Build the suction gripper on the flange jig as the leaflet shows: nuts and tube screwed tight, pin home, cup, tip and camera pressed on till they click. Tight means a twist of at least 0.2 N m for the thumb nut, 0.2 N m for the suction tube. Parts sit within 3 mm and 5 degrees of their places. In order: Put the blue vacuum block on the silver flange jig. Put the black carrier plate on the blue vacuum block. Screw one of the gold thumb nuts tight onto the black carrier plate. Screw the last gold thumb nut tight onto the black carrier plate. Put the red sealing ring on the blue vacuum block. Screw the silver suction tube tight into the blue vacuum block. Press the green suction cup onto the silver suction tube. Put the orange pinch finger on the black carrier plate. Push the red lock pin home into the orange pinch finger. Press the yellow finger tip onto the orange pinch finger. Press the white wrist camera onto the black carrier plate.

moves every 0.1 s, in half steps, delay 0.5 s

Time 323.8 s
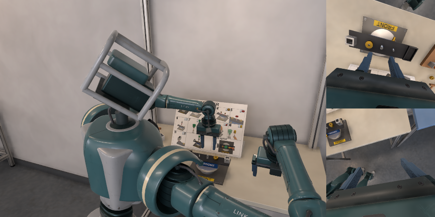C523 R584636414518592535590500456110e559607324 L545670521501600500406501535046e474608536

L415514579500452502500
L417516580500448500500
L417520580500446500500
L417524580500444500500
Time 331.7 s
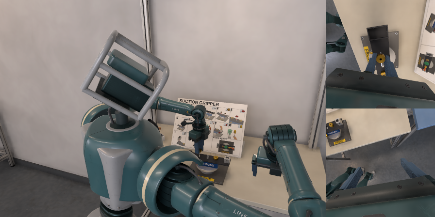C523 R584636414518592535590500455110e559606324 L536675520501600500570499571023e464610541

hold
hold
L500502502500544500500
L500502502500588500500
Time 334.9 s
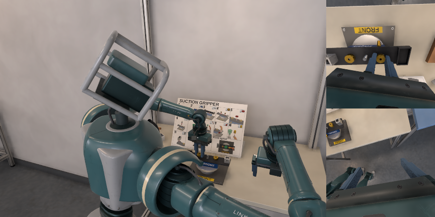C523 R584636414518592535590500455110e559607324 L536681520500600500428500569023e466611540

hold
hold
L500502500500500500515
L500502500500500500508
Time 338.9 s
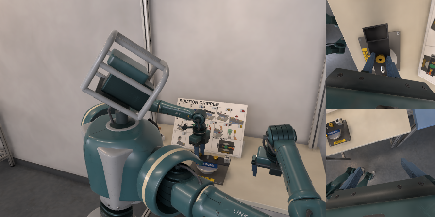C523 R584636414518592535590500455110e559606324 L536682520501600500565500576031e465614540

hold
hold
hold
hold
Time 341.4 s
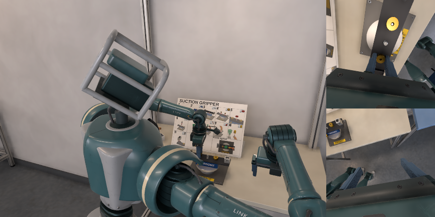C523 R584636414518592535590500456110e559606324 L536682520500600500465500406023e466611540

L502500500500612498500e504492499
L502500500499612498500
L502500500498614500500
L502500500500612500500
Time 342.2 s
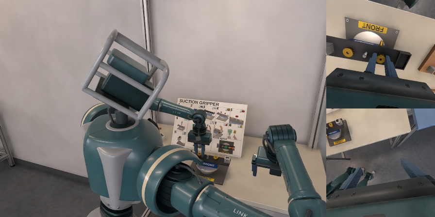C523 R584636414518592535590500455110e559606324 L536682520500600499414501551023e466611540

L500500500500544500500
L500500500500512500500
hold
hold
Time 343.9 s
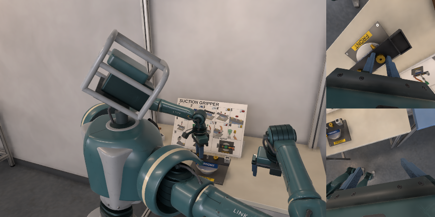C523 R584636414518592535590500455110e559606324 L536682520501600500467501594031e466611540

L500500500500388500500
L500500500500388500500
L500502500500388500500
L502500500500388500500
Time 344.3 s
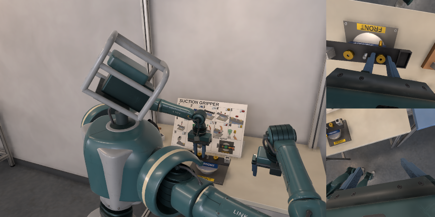C523 R584636414518592535590500455110e559607324 L536682520501600500408501540031e466611540

L500500500500388500500e498496501
L500500500500388500500
L500498500502388500500
L500498500501388502500
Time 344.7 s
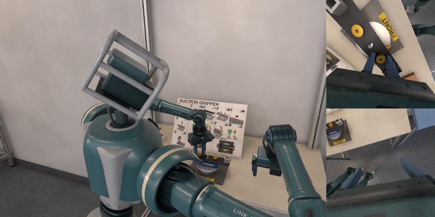C523 R584636414518592535590500455110e559606324 L536682520500600499408500460031e466612540

L500500500500388500500
L500500500500388500500
L500500500500388500500
L500500498500388500500e500500500
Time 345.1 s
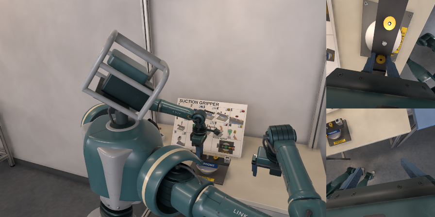C523 R584636414518592535590500455110e559606324 L536682520501600499467500406031e466612540

L500502500500388500500
L500500500500388502500
L500500500500388502500
L500500500500388500500e500498500
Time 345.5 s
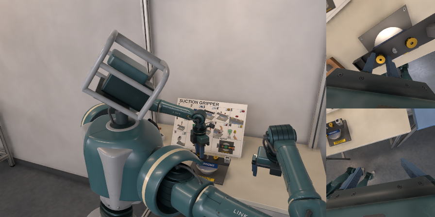C523 R584636414518592535590500455110e559606324 L536682520501600500547499412031e465612540

L500500500500388500500
L500500500500388500500
L500500500500388502500
L500500500500412502500
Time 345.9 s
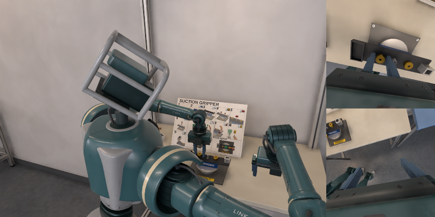C523 R584636414518592535590500455110e559606324 L536682520501600500597499474031e465613540

L500500500500456500500
L500500500500488500500
hold
L500500500500500500469
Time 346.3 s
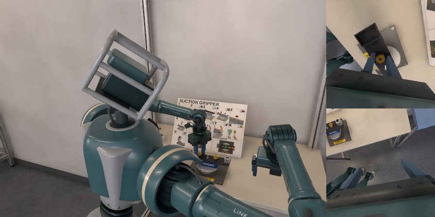C523 R584636414518592535590500455110e559606324 L537682520501600499585499553031e465613540

hold
hold
hold
L500500500500524500500
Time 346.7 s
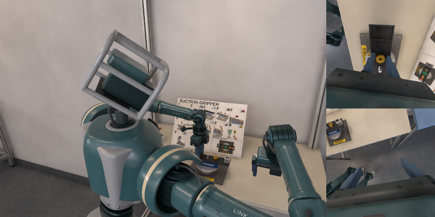C523 R584636414518592535590500455110e559606324 L536682520501600499557500582031e465614540

L500500500500568500500
L500500500500600500500e502488500
L502500500500612500500
L502500500500612498500
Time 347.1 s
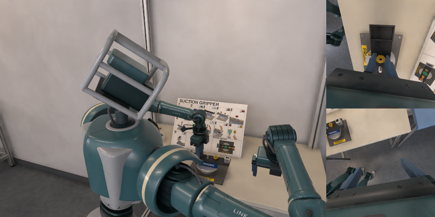C523 R584636414518592535590500455110e559606324 L536682520501600499557500582023e465614540

L501500502500612498500
L501500502500612498500
L502500500500612498500
L502500500500612498500
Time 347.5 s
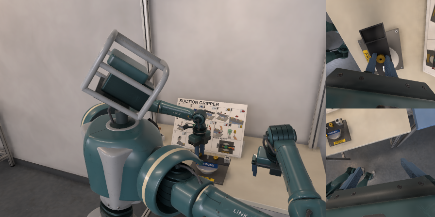C523 R584636414518592535590500455110e559606324 L536682520500600499585500552023e465613540

L502500500500614498500
L502500500499612498500
L502500500498612500500
L502500500498612500500e500494500
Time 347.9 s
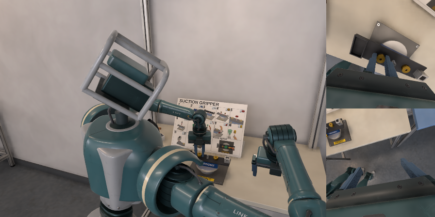C523 R584636414518592535590500455110e559606324 L536682520500600500596500473023e466613540

L502500500500612498500
L502500500499612498500
L502500500499612498500
L502500500498612500500
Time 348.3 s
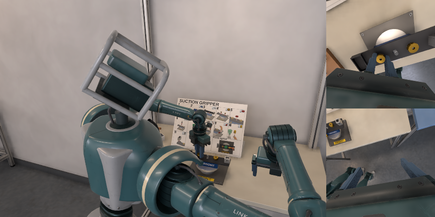C523 R584636414518592535590500455110e559606324 L536682520500600500545500411023e465613540

L502500500498612500500
L502500500498614500500e500496500
L502500500498612500500
L502500500500612500500
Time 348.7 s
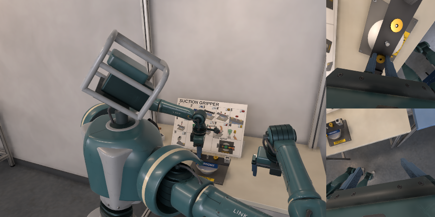C523 R584636414518592535590500455110e559606324 L536682520500600500466500406023e466612540

L502500500500612498500
L502500500500612498500
L502500500500612500500
L502500500498612500500e504492499
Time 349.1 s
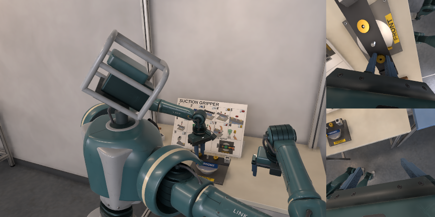C523 R584636414518592535590500455110e559606324 L536682520500600500408500462023e466612540

L500500500498614500500
L500500500500614498500
L500500500500612498500
L500500500499586498500
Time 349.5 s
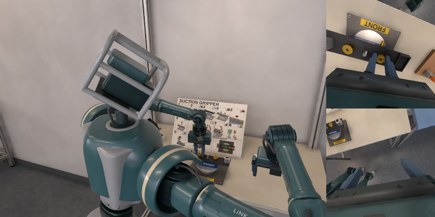C523 R584636414518592535590500455110e559606324 L536682520500600500409500541023e466611540

L500500500498544500500
hold
hold
hold
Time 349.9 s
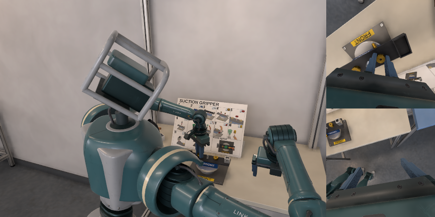C523 R584636414518592535590500455110e559607324 L536682520500600500469500595023e466610540

L500500500500500500515
L500500500500500500508
hold
hold
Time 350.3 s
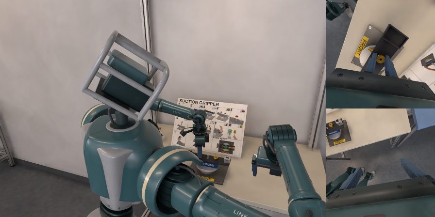C523 R584636414518592535590500455110e559607324 L536682520501600500508500600022e466611540

L500500500500476500500
L500500500500432500500
L500500500500400500500
L500500500500388500500
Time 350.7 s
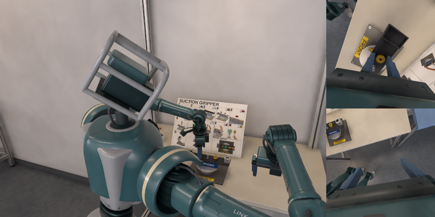C523 R584636414518592535590500455110e559607324 L536682520501600500508500600030e466611540

L500500500500388500500e500496500
L500502500500388500500
L500500500500388500500
L500500500500388502500
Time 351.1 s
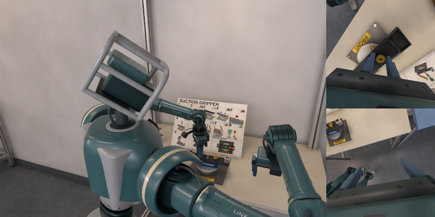C523 R584636414518592535590500455110e559607324 L536682520501600500477500597030e466611540

L500500500500388500500
L500500500500388500500
L500500500500388500500e500498500
L500500500500388500500
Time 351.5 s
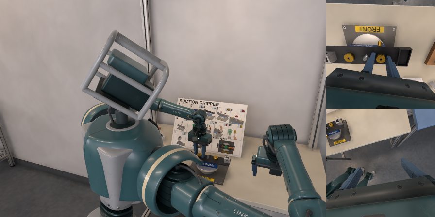C523 R584636414518592535590500455110e559606324 L536682520501600500413501549030e466611540

L500500500500388500500
L500500500500388500500
L500500500500388500500
L500500500500388500500e498496501
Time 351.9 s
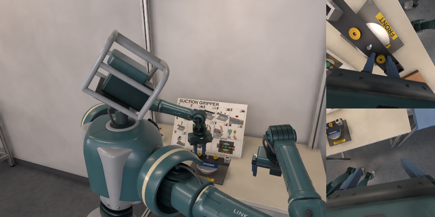C523 R584636414518592535590500455110e559606324 L536682520500600500405500469030e466612540

L500500500500388500500
L500500500500388502500
L500500500500388502500
L500500500500388500500
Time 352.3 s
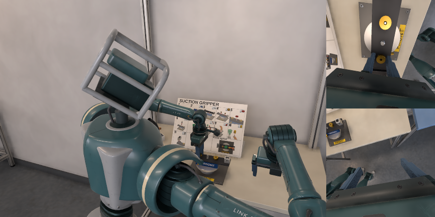C523 R584636414518592535590500455110e558606324 L537682520501600500458500409030e466612540

L500500498502388500500
L500500500500388500500
L500500500500388500500e504496499
L500500500500388502500
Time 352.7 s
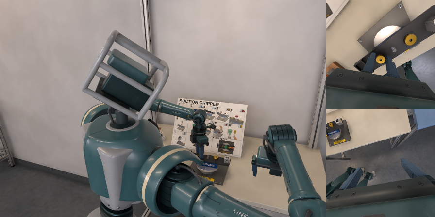C523 R584636414518592535590500455110e559606324 L536682520500600499538499407030e466612540

L500498498500388502500
L500500500500388500500
L500500500500388500500
L500500500500388500500
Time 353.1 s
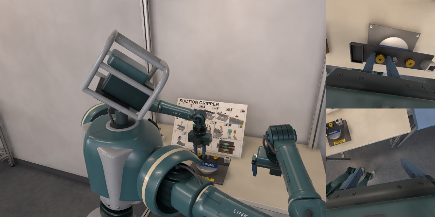C523 R584636414518592535590500455110e559606324 L536682520501600499594499465030e465613540

L500500500500412502500
L500500500500456502500
L500500500500488500500
hold
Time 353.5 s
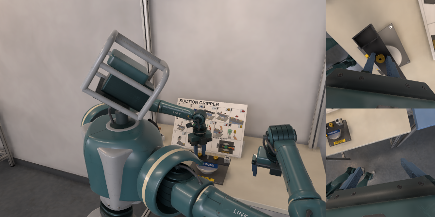C523 R584636414518592535590500455110e559606324 L537682520501600499590499544030e465613540

L500500500500500500469
hold
hold
hold
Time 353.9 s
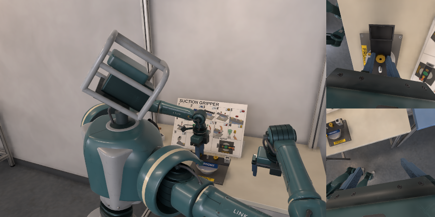C523 R584636414518592535590500455110e559606324 L537682520500600499557500582030e465614540

L500500500500526500500
L500500500500568500500
L500500500500600498500e502490500
L500500500500610498500
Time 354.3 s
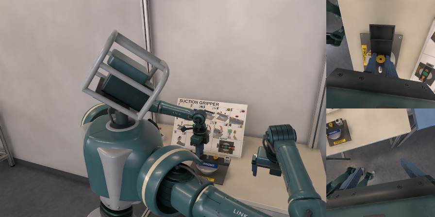C523 R584636414518592535590500455110e559606324 L536682520500600499557500582023e465614540

L501500502500612498500
L501500502500612498500
L501500502500612498500
L501500502500612498500
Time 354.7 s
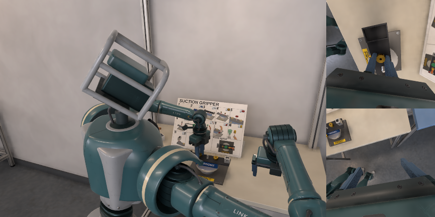C523 R584636414518592535590500455110e559606324 L536682520500600499580500560023e465614540

L502500500500612498500
L502500500500612498500
L502500500500612498500
L504500501499614498500e504492499
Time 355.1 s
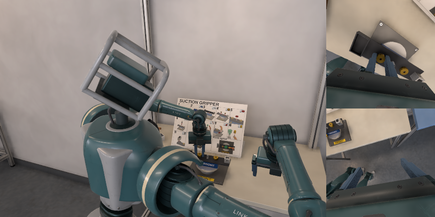C523 R584636414518592535590500455110e559607324 L536682520500600499598500483023e465613540

L504500501499614498500
L502500500500612498500
L502500500500612498500
L502500500500612500500
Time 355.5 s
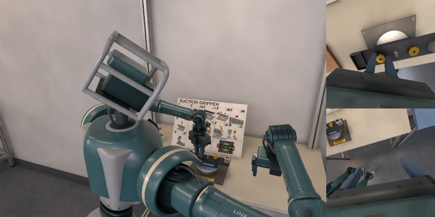C523 R584636414518592535590500455110e559607324 L536682520500600500554500416023e466613540

L502500500500612500500
L502500500498612500500
L502500500498612500500
L502500500498612500500
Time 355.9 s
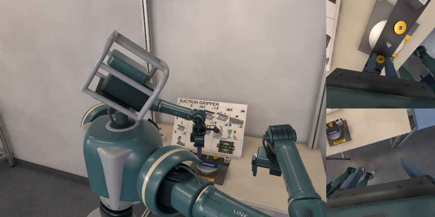C523 R584636414518592535590500455110e559606324 L536682520501600500475500403023e466612540

L502500500498612500500e500494500
L502500500498612500500
L502500500500612498500
L502500500500612498500
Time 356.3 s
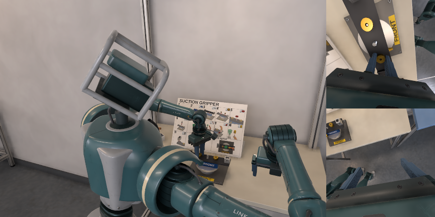C523 R584636414518592535590500455110e559606324 L536682520500600500412500452023e466612540

L502500500500612498500
L502500500500612498500
L502500500499614498500
L502500500498614500500
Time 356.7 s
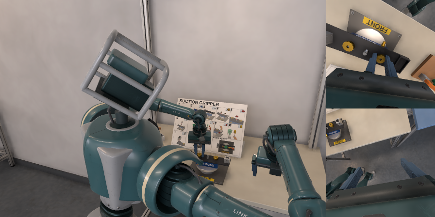C523 R584636414518592535590500455110e559606324 L536682520500600499405500532023e466611540

L502500500500588500500e500494500
L502500500500544498500
hold
hold
